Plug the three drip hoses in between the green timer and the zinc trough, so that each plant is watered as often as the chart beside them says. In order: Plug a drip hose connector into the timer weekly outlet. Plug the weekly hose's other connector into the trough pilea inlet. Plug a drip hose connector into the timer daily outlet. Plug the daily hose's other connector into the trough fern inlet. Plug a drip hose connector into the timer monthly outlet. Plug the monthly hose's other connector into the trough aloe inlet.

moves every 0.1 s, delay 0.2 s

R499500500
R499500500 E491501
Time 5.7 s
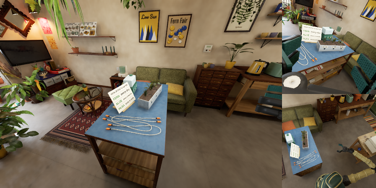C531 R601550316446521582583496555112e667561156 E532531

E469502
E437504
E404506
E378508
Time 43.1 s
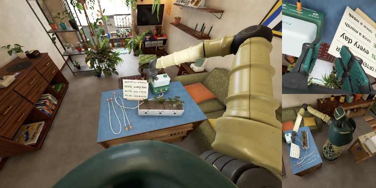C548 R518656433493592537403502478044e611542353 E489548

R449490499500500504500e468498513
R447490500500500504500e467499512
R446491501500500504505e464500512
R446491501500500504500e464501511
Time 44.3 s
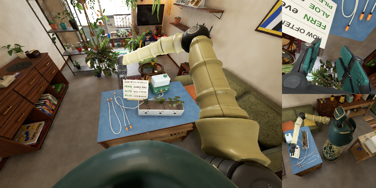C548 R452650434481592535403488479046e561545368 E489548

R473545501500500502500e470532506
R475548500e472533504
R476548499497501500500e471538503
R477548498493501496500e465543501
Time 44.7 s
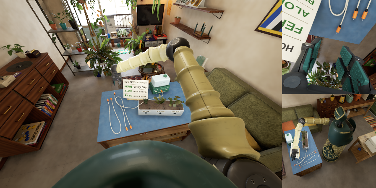C548 R435670434479591534403485480046e546558371 E489548

R478546498491500494500e463545498
R480541497492500495500e465540496
R486533498495501497500e474531495
R491523499e483523497
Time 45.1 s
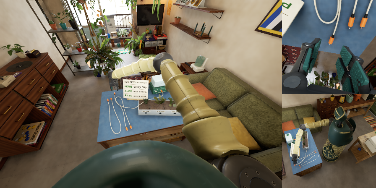C548 R425690433484596524402489482046e531576372 E489548

R494513500500500499500
hold
R499500500
hold
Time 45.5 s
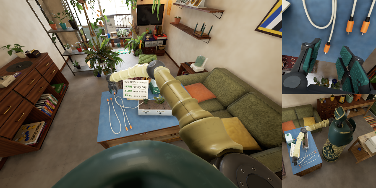C548 R420699433487597521402491483046e522587370 E488548

hold
hold
hold
R501500501
hold
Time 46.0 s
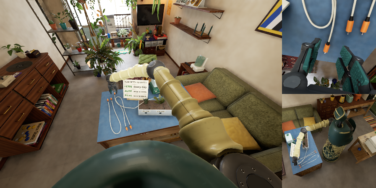C548 R421699433487597521402491483046e521587370 E489548

R501500500
hold
hold
R499506502497500498490
R498513505494500495482
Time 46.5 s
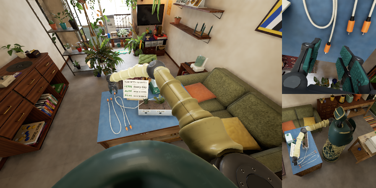C548 R421700433487597521402491483046e522587370 E489548

R497519505493500494500
R497519504493500493500
R498516502494500494500
R498513500496500497500
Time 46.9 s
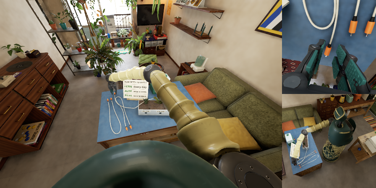C548 R420703435492598515402494483028e515595368 E488548

R500513500
R501513500
R500509500
R500505500
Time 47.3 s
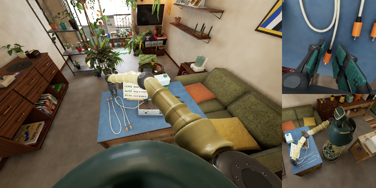C548 R420711436498600507401499484028e506604363 E489548

hold
R500502499
R500502499500500500472
hold
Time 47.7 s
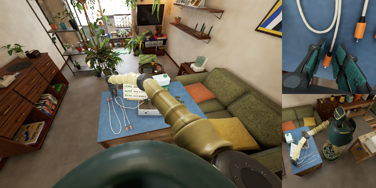C548 R420714436498600507401499484028e505605363 E489548

hold
hold
hold
hold
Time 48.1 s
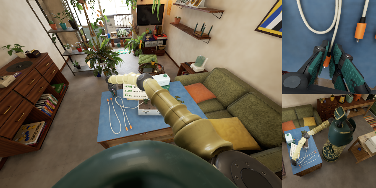C548 R420714436498600507401500484014e505605363 E489548

R500490499e507493503
R501478497501500500500e514482508
R504466493504500503500
R507461485506501505500
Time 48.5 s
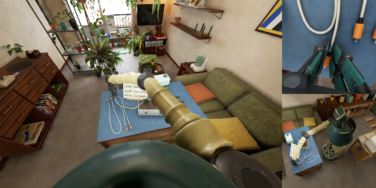C548 R420711435498600508401499484014e507604363 E489548

R512464476507501507500e546449516
R516471467507500507500
R521476462504500505500
R525477460e535460503
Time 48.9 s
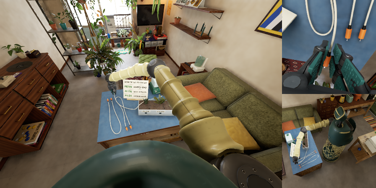C548 R424697427490598519401493484014e522585370 E489548

R532477467499501500500e537468502
R539476479e539472501
R545477492498501499500e542474499
R548480501499501498500e542477497
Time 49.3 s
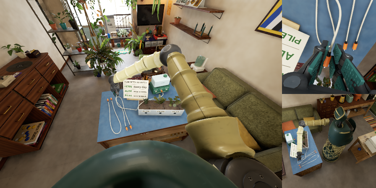C548 R434687413487597522402490485014e539566372 E489548

R550480506e543481496
R550480507500501498500e544482494
R551479508500502498500e544482492
R551480508e542484491
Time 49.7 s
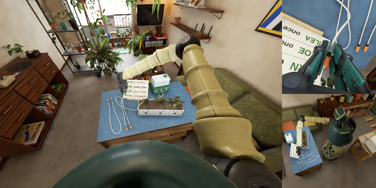C548 R457676412489597522401492486014e557555371 E489548

R551481508500501498500e543485489
R551482508500501498500e542488488
R551485508500501498500e541490487
R553488508500501498500e541491485
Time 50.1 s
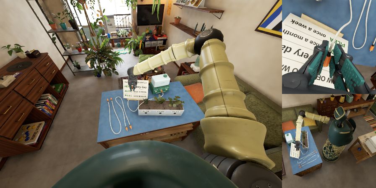C548 R480668415491597522401494488014e577548367 E489548

R553493506500501498500e539495485
R553495506500502498500e539497484
R553497507e537499484
R552497507500501498500e536500483
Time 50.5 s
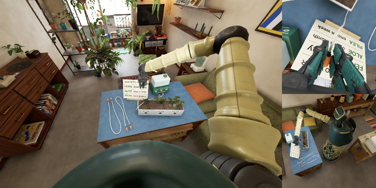C548 R503663418494597523401496489014e596544360 E489548

R553497507500501498500e536501482
R554497507500501498500e536501480
R555498506500501498500e535502479
R554501503500501498500e534506479
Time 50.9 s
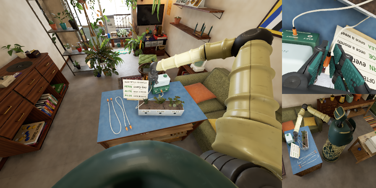C548 R527662422496597523400498491014e613545352 E489548

R553501503500502498500e533505478
R553503503500502498500e530507479
R553504503500501498500e529507478
R554503503500501498500e528506477
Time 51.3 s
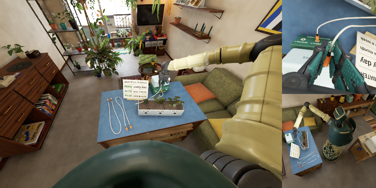C548 R551663423499597523400500493014e628546342 E489548

R553502502500501498500e527508477
R553503501500501498500e525509478
R553503501500501498500e525511477
R554503498500502498500e525511475
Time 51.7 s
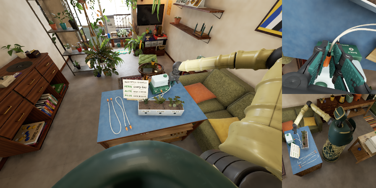C548 R575664424501597523400502494014e641550332 E489548

R552508488500502498500e526512472
R547512477500501498500e529515466
R539515468500501498500e528518465
R531517461499501498500e528521462
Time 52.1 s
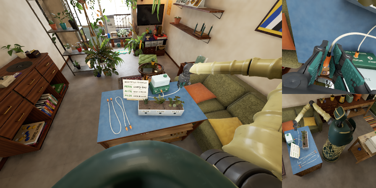C548 R599667421504597523400504497014e653555320 E489548

R528516457
R528516456499501499500
R525517456499502499500
R521518456498501499500
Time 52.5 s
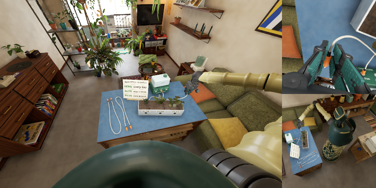C548 R613675404506597522400506498014e666565302 E489548

R512519454498501499500
R501519452
R492519451499501499500
R485520450
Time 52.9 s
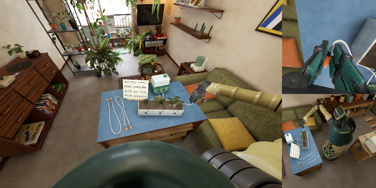C548 R621683384507598520400507499014e676582279 E489548

R481520452499501500500e503524467
R479519454e501517473
R472518457498501501500e500511484
R464515462e500502498
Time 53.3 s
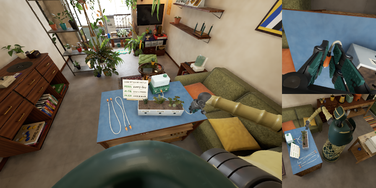C548 R614692362507598520400507501014e678598261 E489548

R459510470497500503500e499489517
R458506477494500505500e497475536
R462504484493501505500
R471505493495501504500
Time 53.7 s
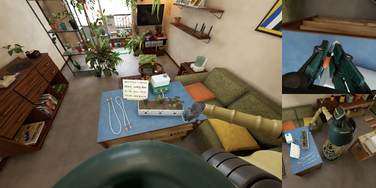C548 R598698347505599516400505501014e679598261 E488548

R476507498496500503500e486459558
R477507500497500502500
R482508503e480475547
R490508509499500501500e482481537
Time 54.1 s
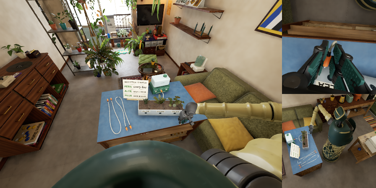C548 R586701343501600509400501502014e675580285 E488548

R496506509e490488521
hold
hold
hold
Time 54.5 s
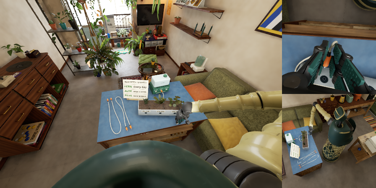C548 R582704346500600508400500502014e667571301 E489548

R496498508
R494497516500499499500
R494498517499499499500
R496499514
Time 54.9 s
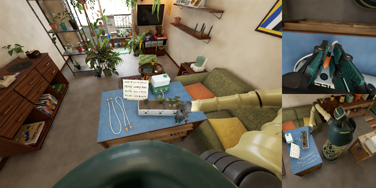C548 R581703349500600508400500502014e666571303 E489548

R498499510
R500499508
R501499507
R500500507
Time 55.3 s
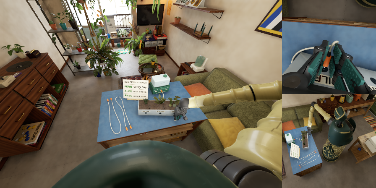C548 R580703354500600507400500501014e662567311 E489548

R500500507
R501498509
R501499510
R501499512
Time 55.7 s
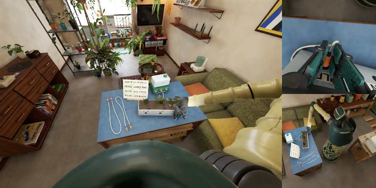C548 R580703357500600506400500501014e661566313 E489548

hold
R501499508
hold
hold
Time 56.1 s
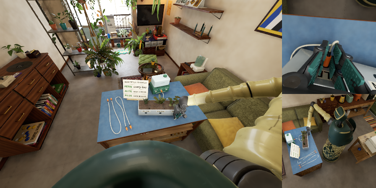C548 R580703358500600506400500501014e660565315 E489548

R500499504
R500498501
R501498499
R501498497
R500498497
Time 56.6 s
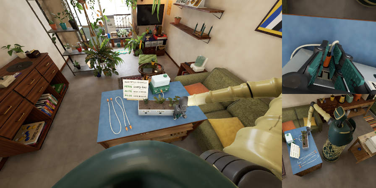C548 R580703358500600507400500501014e660565313 E489548

hold
hold
R500498497500500500514
hold
hold
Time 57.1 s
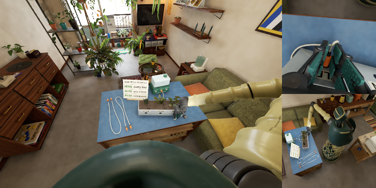C548 R580703358500600507400500501014e660566313 E489548

hold
R499494499
R499484498e509499486
R499471497e514501476
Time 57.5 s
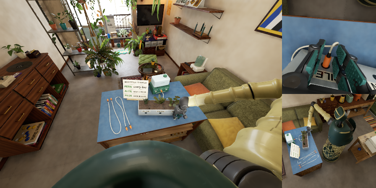C548 R580703357500600507400500501028e661566312 E489548

R499458496
R498453495
R496452495500498499500
R493459495501492498505
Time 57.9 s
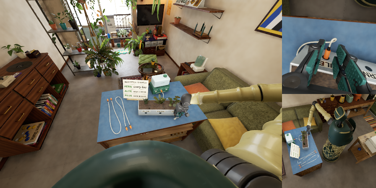C548 R580691356500600508400500501028e667566302 E489548

R490471496501486498500
R485482496501483498503e497492505
R481488495502482497500e493484514
R479492494502481497500
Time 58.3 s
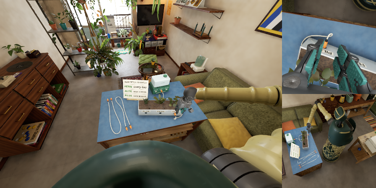C548 R578673354500600509401501490033e671567292 E489548

R479496496501481498500
R479500496500482498503
R480504496500482498500
R481506497500482498505
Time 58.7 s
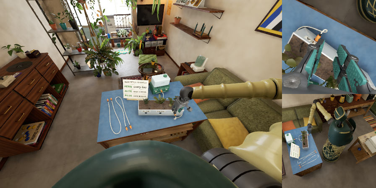C548 R569670352501599512408506462032e666558301 E489548

R481506497499482499500
R480505497499482499506e480489525
R480505498500481499500e480491524
R481505498500481499500e479491523
